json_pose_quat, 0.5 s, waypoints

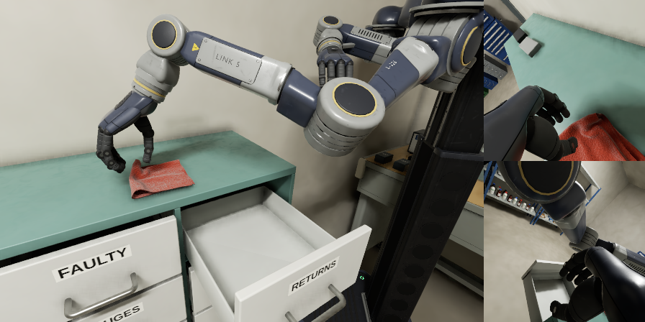R 242 176 1173, -5 34 -94, -12 93 34, 41, tips 15 19 124, 21 75 125, 4 75 125, -13 75 122, -28 77 109. L 640 426 1075, -5 -7 -100, -84 -54 8, 32, tips 15 -23 124, 21 -70 125, 4 -70 125, -12 -71 122, -28 -73 109. Camera 327 814 1285, 20 -88 -42, -97 -24 3
{"right": {"position": [0.242, 0.176, 1.173], "rotation": [0.012, 0.063, -0.983, -0.175], "gripper": 0.041, "thumb": [0.015, 0.019, 0.124], "index": [0.021, 0.075, 0.125], "middle": [0.004, 0.075, 0.125], "ring": [-0.013, 0.075, 0.122], "little": [-0.028, 0.077, 0.109]}, "left": {"position": [0.640, 0.426, 1.075], "rotation": [0.044, 0.878, -0.476, -0.007], "gripper": 0.032, "thumb": [0.015, -0.023, 0.124], "index": [0.021, -0.070, 0.125], "middle": [0.004, -0.070, 0.125], "ring": [-0.012, -0.071, 0.122], "little": [-0.028, -0.073, 0.109]}}

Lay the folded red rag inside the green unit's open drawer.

{"right": {"index": [0.021, 0.074, 0.125], "middle": [0.004, 0.074, 0.125]}, "left": {"position": [0.640, 0.425, 1.084], "rotation": [0.008, 0.924, -0.381, -0.003], "gripper": 0.033, "index": [0.021, -0.071, 0.125]}}
